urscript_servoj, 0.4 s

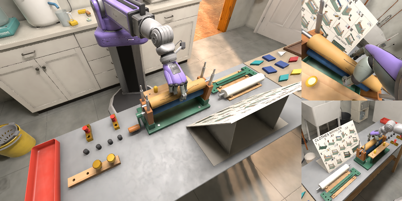R joints -33 88 36 -7 -51 11, 581 337 153, 0 0 -100, 92 40 0, 68, tips 15 6 122, 24 89 123, 6 89 123, -9 31 78, -18 32 70. Torso joints 654. Base. Camera 991 240 586, -65 -4 -76, 2 100 -7
servoj([-0.5676, 1.5339, 0.036, -0.1205, -0.8977, 0.1996])
rq_move(69)
set_thumb([0.015, 0.006, 0.122])
set_index([0.024, 0.089, 0.123])
set_middle([0.006, 0.089, 0.123])
set_ring([-0.009, 0.031, 0.078])
set_little([-0.018, 0.032, 0.070])
set_torso([0.654])
set_base([0.000, 0.000, 0.0000])

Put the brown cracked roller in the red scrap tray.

servoj([-0.5668, 1.5322, 0.036, -0.1263, -0.8978, 0.2087])
rq_move(134)
set_thumb([0.015, 0.019, 0.122])
set_index([0.024, 0.077, 0.123])
set_middle([0.006, 0.076, 0.123])
set_little([-0.018, 0.032, 0.071])
